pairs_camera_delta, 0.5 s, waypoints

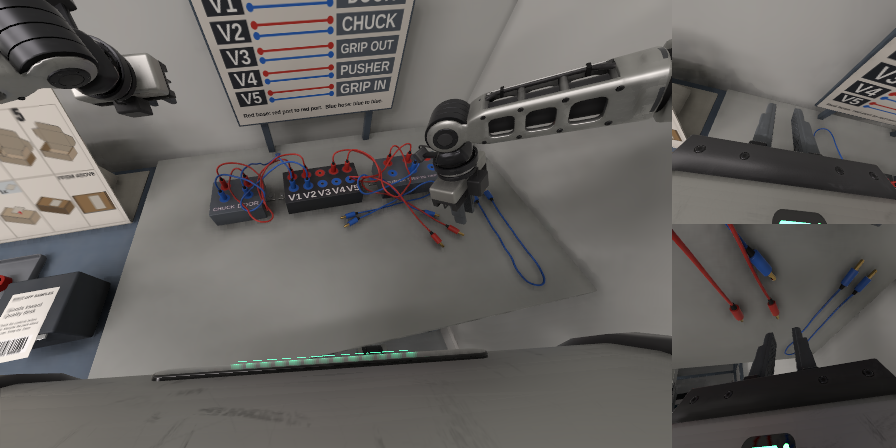R 275 -24 480, 48 61 63, 64 -73 23, 23. L -330 -237 421, -18 -28 94, 97 -20 12, 23. Base. Head -3 57. Camera 465, 0 -54 -84

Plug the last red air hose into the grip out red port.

R: position x=+0 y=+29 z=+47 rotation rx=+0.9 ry=-1.1 rz=-0.9 | base forward=+0 left=+0 turn_left=+0.0 | head pan=+0.1 tilt=-0.1
